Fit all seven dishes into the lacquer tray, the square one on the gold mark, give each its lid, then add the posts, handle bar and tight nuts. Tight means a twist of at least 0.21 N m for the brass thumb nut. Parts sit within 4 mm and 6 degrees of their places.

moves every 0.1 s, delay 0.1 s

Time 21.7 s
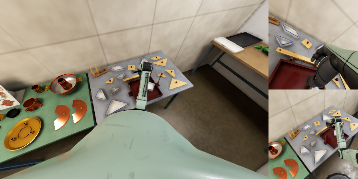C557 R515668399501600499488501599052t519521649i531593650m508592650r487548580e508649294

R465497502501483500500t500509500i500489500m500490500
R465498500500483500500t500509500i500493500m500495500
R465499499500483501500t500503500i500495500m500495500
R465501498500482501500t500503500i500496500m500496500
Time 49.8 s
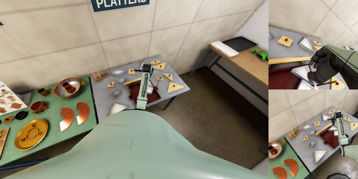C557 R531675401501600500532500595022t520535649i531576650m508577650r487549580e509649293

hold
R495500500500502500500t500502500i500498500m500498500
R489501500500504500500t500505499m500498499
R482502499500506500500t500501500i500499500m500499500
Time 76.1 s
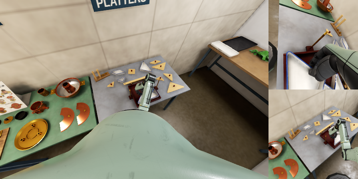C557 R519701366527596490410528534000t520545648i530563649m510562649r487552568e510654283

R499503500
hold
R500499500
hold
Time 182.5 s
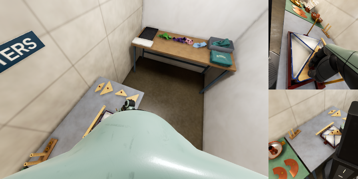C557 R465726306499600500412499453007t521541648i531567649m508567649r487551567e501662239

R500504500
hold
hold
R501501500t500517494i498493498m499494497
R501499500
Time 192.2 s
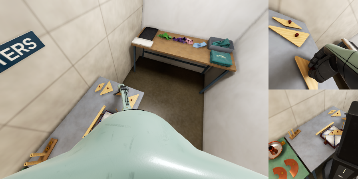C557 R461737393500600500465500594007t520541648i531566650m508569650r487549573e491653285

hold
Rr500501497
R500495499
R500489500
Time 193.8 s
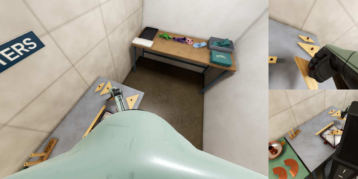C557 R444716366501600501446500584007t520541648i531566650m508569650r487551567e493660263

R475501461500491501500
R474501461499490501500
R478501460499490500500
R483501458499490500500
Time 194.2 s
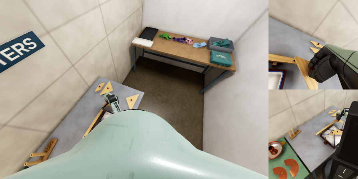C557 R433717349501600501434500575007t520541648i531566650m508569650r487551567e496661253

R488502457499491501500
R493503457499491501500
R498504457499491501500
R502506461499492500500
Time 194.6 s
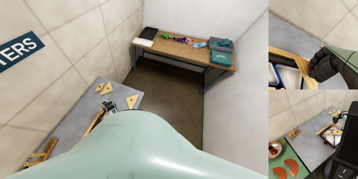C557 R429717333501600501426500567007t520541648i531566650m508569650r487551567e501662243

R502511473499495500500
R500514485499497501500
R500513494
R501509498
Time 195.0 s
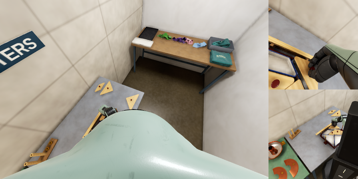C557 R429722320500600501420500560007t520541648i531566650m508569650r487551567e507661236

R501505500
hold
hold
hold
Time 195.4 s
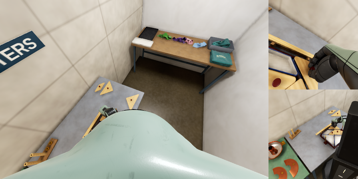C557 R429724320500600500420500560007t520541648i531566650m508569650r487551567e507661235

R500502499501501500500
R500504498
R500504498501501500500
R500502499
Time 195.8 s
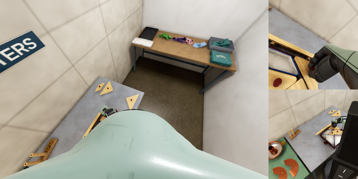C557 R429725319500600501421500561007t520541648i531566650m508569650r487551567e508661235

R500501499
hold
hold
R500501501
R500502501
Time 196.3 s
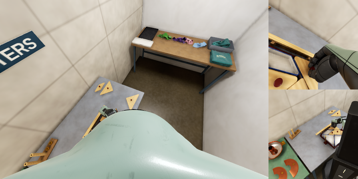C557 R429726319500600502421499561007t520541648i531566650m508569650r487551567e508661235

R501503501
R501505501
hold
R501504499
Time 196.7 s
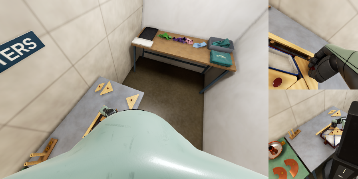C557 R429727320500600502421499561007t520541648i531566650m508569650r487551567e508661235

hold
hold
R500502500
R500500500500501500500
hold
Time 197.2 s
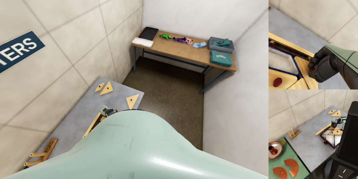C557 R429727320500600502421499561007t520541648i531566650m508569650r487551567e508661235

R500501501
R500503501
R500504500
R500504500
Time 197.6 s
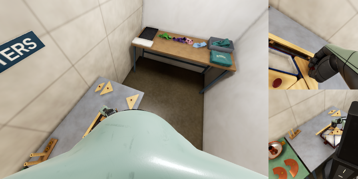C557 R429727320500600502421499562007t520541648i531566650m508569650r487551567e508661235

hold
hold
R500501500
R500499500
R500499501
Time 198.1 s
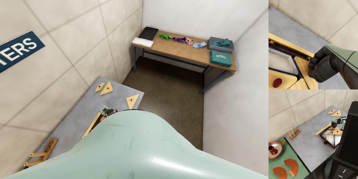C557 R429727320500600502421499562007t520541648i531566650m508569650r487551567e508661235

R499500502
R499501501
R499502500
hold
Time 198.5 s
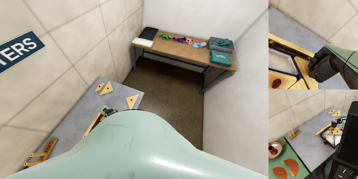C557 R429727320500600502421499562007t520541648i531566650m508569650r487551567e508661235

R499502501
hold
hold
Rt501513496i499495498m500494497r500501500
Rt500504499i500498499m500498499r500501500
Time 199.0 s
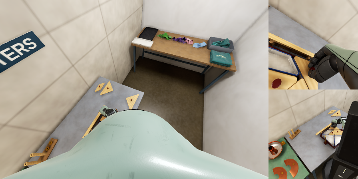C557 R429728320500600502421499562008t519540648i531565650m508568649r487552567e507661235

Rt500499500i500501500m500501500r500499500
Rr500499500
R500501500i500501500m500501500
Rt500500499i500501500m500501500
Rt500498500i500504500m500504500
Rt500494500i500510500m500509500r500499504
Rt500490500i500514500m500511500r500499506
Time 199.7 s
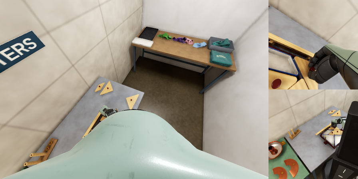C557 R429728320500600502422499562013t519537648i531567650m508570649r487551567e508661235

Rt500493500m500507500r500497508
Rt500498500i500505500r500499507
Rt500502500r500500506
hold
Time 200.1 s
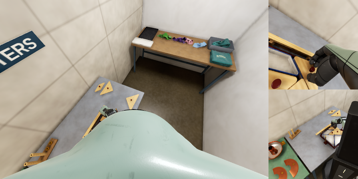C557 R429728320500600502422499562032t519529648i531581650m508580649r487548576e508661235

Rr500500502
hold
hold
R500495500t500499500i500501500m500501500
R499488501
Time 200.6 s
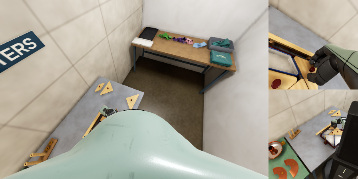C557 R429728320500600502421499562030t519531648i531581650m508580649r487548579e508661235

R498480503
R496475507499501500500
R495479520499503500500
R494486534500505499500
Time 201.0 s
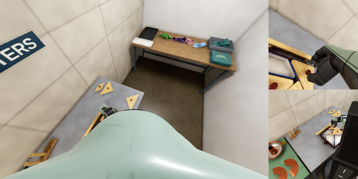C557 R428720322500600501422499562032t519530648i531582650m508581649r487548579e507661236

R494492543500507499500
R496496547499509500500
R504499547499511500500
R513500545500514500500
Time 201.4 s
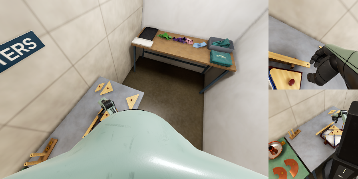C557 R426716339500600500429500570032t519530648i531582650m508581649r487548579e498662248

R526500538501516500500
R536500530501517500500
R540501526501517499500
R541501525501517499500
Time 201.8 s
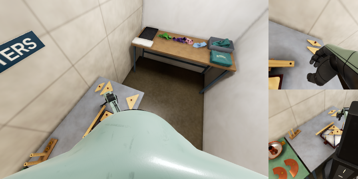C557 R434716354500600499444500583032t519530648i531582650m508581649r487548579e495661255

R541501525501518499500
R542501525501518499500
R541501521501518499500
R539502514501517499500
